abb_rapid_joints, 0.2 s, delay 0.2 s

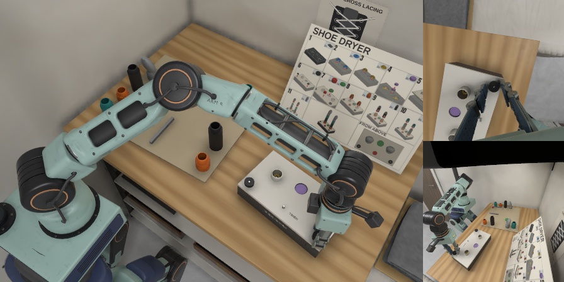R joints 36 59 -54 71 47 72 163, 301 -548 884, 0 0 -100, -95 -30 0, 36. Torso joints 305. Base. Camera -116 -528 1746, 49 33 -81, 52 -86 -4
MoveAbsJ [35.7,58.8,-54.2,71.1,46.9,72.2,163.1], vmax, fine, tool0;
g_MoveTo 36.1;
Set_torso [304.9];
Set_base [0.0,0.0,0.0];

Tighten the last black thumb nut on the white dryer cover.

MoveAbsJ [37.5,56.9,-50.0,71.0,42.9,70.6,141.8], vmax, fine, tool0;
Set_base [-0.1,-0.1,0.0];
